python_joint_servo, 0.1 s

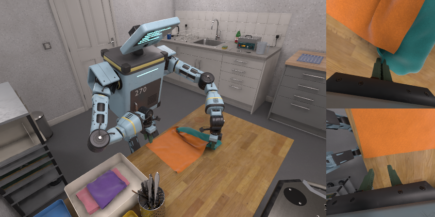R joints 66 40 -91 138 51 -94 6, 232 -138 860, 1 -1 -100, 100 0 1, 39. L joints 87 20 -107 64 84 -63 -112, 539 160 783, 0 1 -100, -35 94 0, 3. Torso joints 492. Base. Camera 930 -661 1651, -61 58 -54, 71 70 -4
right.servo_j([1.149, 0.704, -1.594, 2.400, 0.893, -1.645, 0.107])
right.gripper.move(0.039)
left.servo_j([1.514, 0.350, -1.861, 1.114, 1.472, -1.104, -1.959])
left.gripper.move(0.003)
torso.move(0.492)
base.move(0.000, 0.000, 0.000)

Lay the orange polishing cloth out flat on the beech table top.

left.servo_j([1.514, 0.358, -1.860, 1.118, 1.471, -1.103, -1.944])
left.gripper.move(0.000)
